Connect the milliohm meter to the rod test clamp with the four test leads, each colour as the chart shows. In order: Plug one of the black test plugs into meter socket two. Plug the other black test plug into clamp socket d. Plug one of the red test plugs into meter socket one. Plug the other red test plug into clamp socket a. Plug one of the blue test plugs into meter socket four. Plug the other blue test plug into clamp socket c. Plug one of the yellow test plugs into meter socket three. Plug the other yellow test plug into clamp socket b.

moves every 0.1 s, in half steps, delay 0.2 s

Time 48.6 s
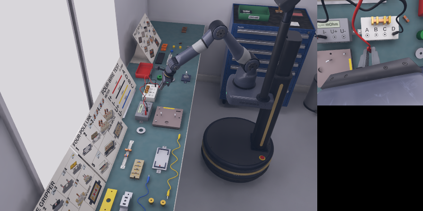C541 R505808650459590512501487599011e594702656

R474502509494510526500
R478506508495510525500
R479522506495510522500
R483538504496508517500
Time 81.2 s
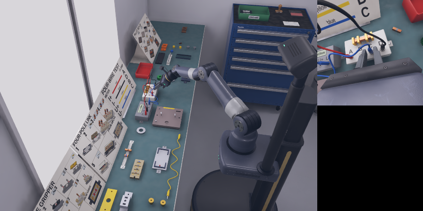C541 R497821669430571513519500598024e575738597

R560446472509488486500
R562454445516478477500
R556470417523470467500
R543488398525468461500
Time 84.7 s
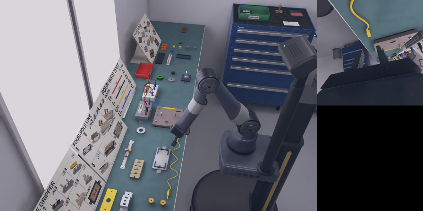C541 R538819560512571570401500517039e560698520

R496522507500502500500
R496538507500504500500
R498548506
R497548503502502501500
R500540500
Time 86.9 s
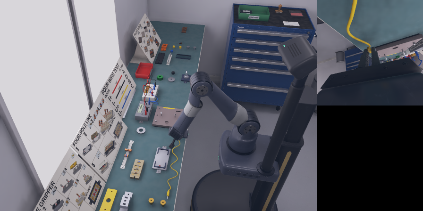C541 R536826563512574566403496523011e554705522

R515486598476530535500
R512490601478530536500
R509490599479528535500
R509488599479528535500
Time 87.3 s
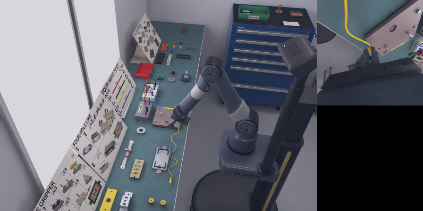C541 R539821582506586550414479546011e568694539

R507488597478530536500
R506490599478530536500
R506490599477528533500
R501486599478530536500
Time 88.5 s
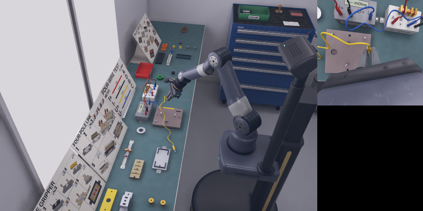C541 R516810622454587515487477596011e582698569

R397492489478530536500
R407506503479526532500
R436528504485518521500
R469544500493508512500
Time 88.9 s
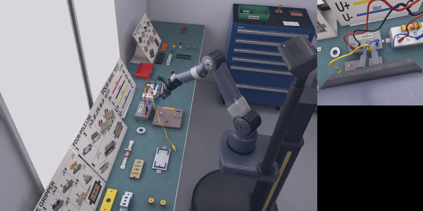C541 R493807619436575514513494599011e575702568

R488540495
R498526496
R501514496
hold
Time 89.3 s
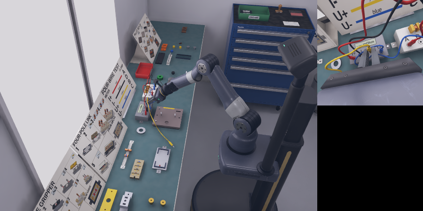C541 R487815620431571514519500598011e569710572

R503502497
hold
hold
hold
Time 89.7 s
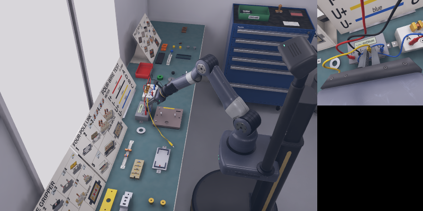C541 R487816619431571514519500598011e568711573

hold
hold
R503498497
hold
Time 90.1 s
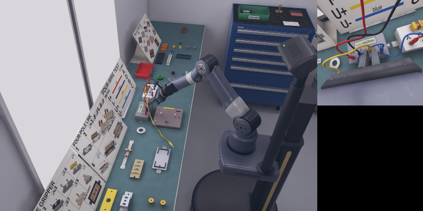C541 R487816619431571513519500598011e568711573

hold
hold
hold
R500502500
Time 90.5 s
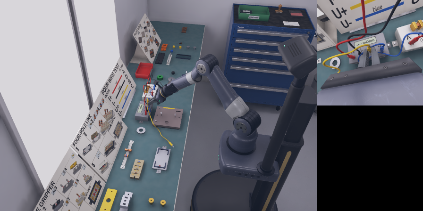C541 R487816619431571513519500598011e568711573

R498508499
R500514500
R500516500
R502516501
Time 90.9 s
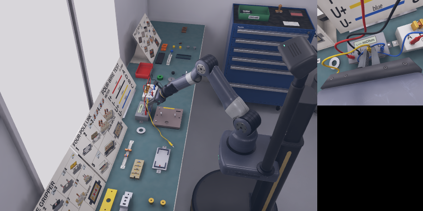C541 R487818619431571513519500598011e568712573

R500522500
R499524502
R499522502
R500522500
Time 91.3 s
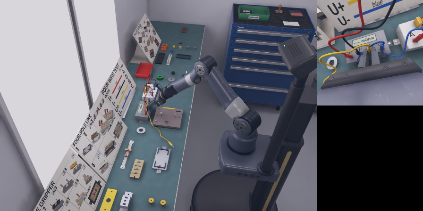C541 R487821619430571513519500598011e566714574

R500518500
R500506500
R500496500
hold
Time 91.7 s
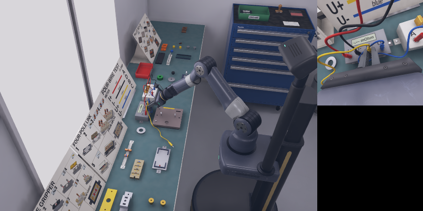C541 R487822619430570513519500598011e566715575

R500494500
hold
hold
R500496500502502501514
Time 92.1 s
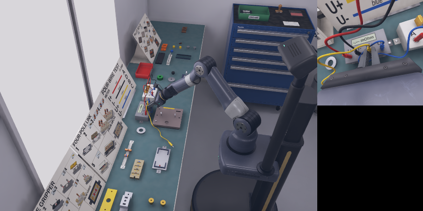C541 R487822619431571513519500598011e566715575

R503496500502502501511
R514490496500500500500
R528476495498500499518
R544460487494504492500
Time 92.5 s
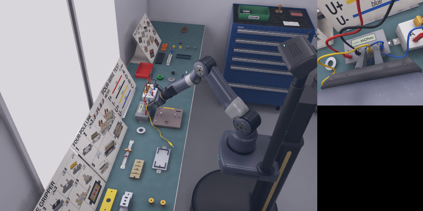C541 R487821619431571514520500598022e566714574

R554454480489508485500
R544464472485510480500
R533482467484510479500
R526490462484510476500
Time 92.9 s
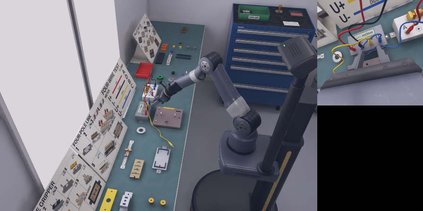C541 R496813616437576512524504597040e572706571

R526492459484512476500
R527496442479516469500
R528504422471520460500
R526504412467522455500
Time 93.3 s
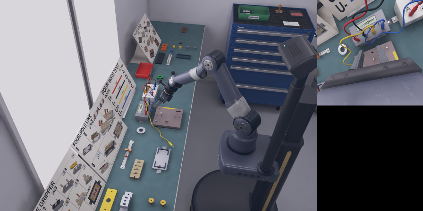C541 R502811608452587507533511594040e574700565

R526506412469522456500
R525506414469522456500
R523504413469522456500
R523502410466522456500
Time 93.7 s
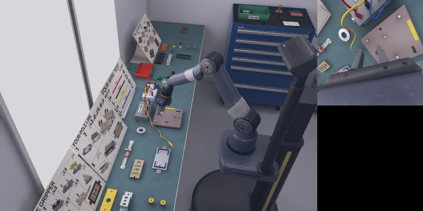C541 R508812589482598491552517584040e571699558

R520502410466520456500
R520500410466522456500
R520500413468522457500
R521502416468522457500
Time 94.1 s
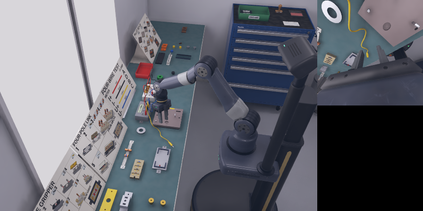C541 R512813570512595470570514570040e564703556

R518508419466520459500
R518516429471516466500
R516524443479512475500
R511522462489508485500
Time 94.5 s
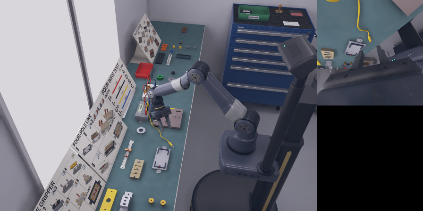C541 R517814553532578446583504556040e556712556

R507516480
R505508491
R504504495
hold
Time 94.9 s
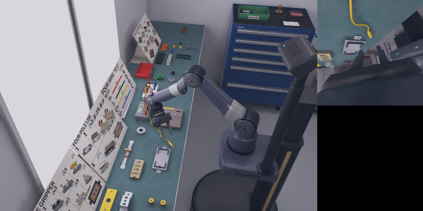C541 R519819546537571440586499552040e551717556

hold
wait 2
R508508496500500500485
R515518492500498500500
R518536491500494500500
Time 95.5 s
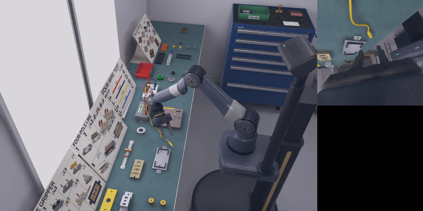C541 R519819545537571440586500552040e551717556

R515550494500492500500
R511550496
R504542498
R502528501
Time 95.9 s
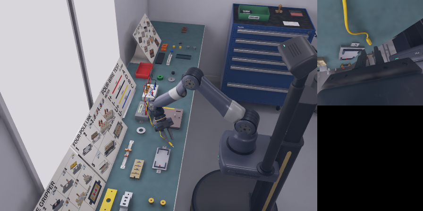C541 R522828544539571441583499555025e549721556

R503518500
hold
R503502500
R502500501500500500475
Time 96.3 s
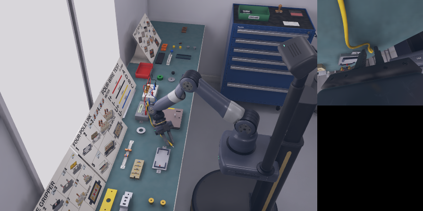C541 R522834544539571441583500555025e546725557

hold
hold
hold
hold
hold
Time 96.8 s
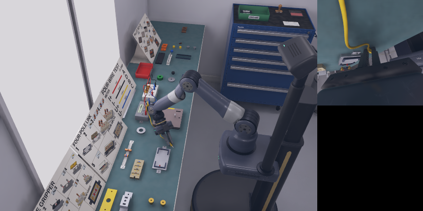C541 R522834544539571441583500555012e546725557

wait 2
R503486500
R503468503502500501500
R502448517507496511500
R499440538513490519500
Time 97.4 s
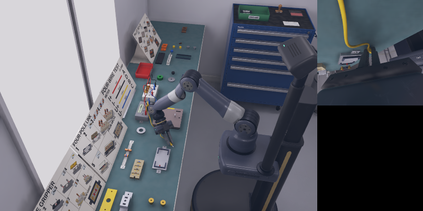C541 R522832544539571441583500555011e547725557

R495454571518488525500
R493470599521486531500
R493478611522484534500
R493484609523484532500
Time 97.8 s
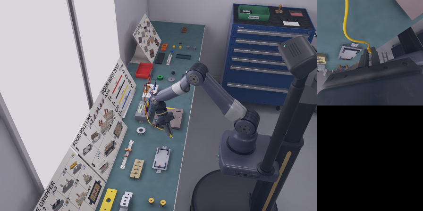C541 R521822555531582451579506561011e554714556

R492486610524484533500
R491486614524484533500
R490486612523486532500
R486486611524486533500
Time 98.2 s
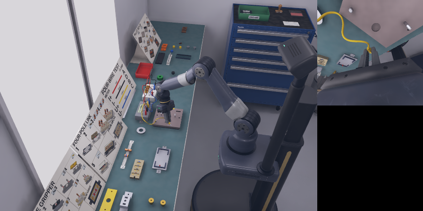C541 R519818580514594469568514572011e562708561

R484484609524484533500
R483480611524484533500
R486478611523486535500
R488478608522486534500
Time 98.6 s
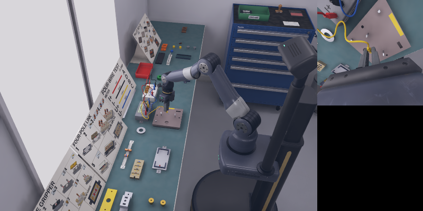C541 R516815604493599485556516581011e569705567

R491480607523486532500
R490480609524486533500
R488478608523486535500
R486476611522484534500
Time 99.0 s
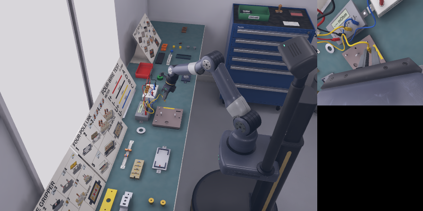C541 R513811627470595499543515589011e575706574

R477480609523484532500
R461486600524486533500
R439496574522486534500
R426506545520488529500
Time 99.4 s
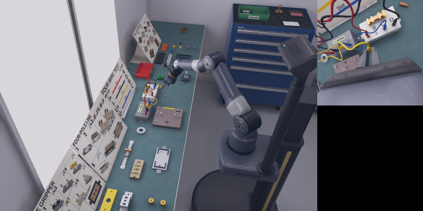C541 R508807651447584509529508596011e579712584

R441528521515492523500
R471544504508496512500
R488540498
R497528497
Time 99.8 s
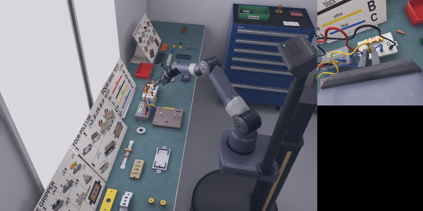C541 R496811660431571514520500598011e576724591

R500514497
hold
hold
R501498498
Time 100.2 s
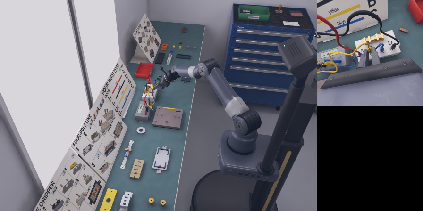C541 R495816660431571514520500598011e575729592

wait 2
R504502498
R504508498
R501512498
R501514498
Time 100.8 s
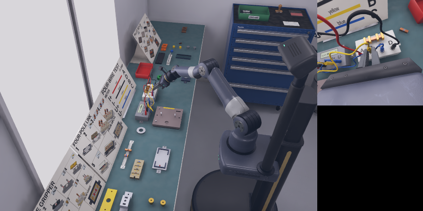C541 R495816660431571514520500598011e575729592

R501516498
R504522498
R504524498
R503524497
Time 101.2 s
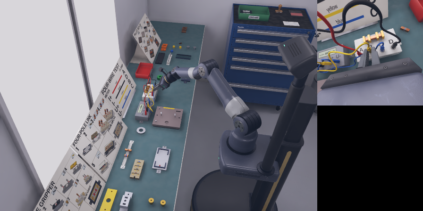C541 R495819660430570514520500598011e574731593

R503526497
hold
R503514497
R503504497
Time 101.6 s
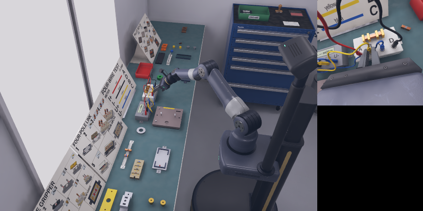C541 R495821660429569514520500598011e574732594

R503502497
hold
hold
R503492497
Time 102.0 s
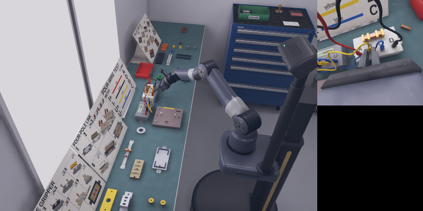C541 R495821660430570514520500598011e574732594

R504482498
R504472498
R508466496
R529472493
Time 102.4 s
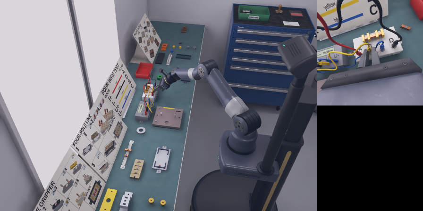C541 R495820660431571514520500598011e574731593

R547482490
R557490488
R553494487
R540496489
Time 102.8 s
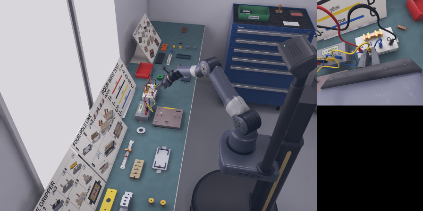C541 R501814659431571514520500598011e578724592

R525498492
R512498495
R507498498
hold
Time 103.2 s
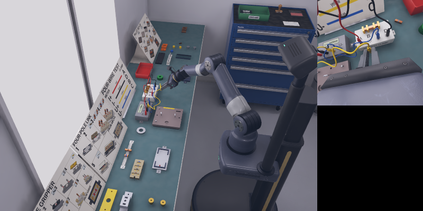C541 R509814657431571514520500598011e582720591

hold
hold
R493486499
R482474503
R461466506
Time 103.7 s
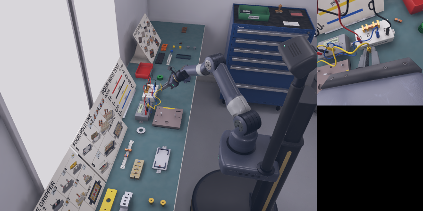C541 R510814657431571514520500598011e583719591

R444470511
R436490512
R444516511
R469532506
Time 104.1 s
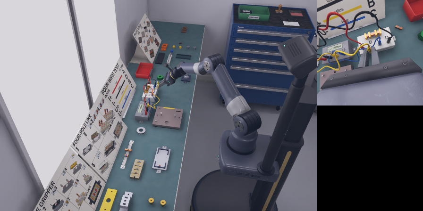C541 R502808659431571514520500598011e579720590

R494532501
R507522498
R507514498
R506508499
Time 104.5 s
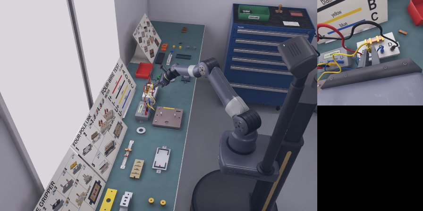C541 R494813660431571514520500598011e575727592

hold
hold
hold
hold
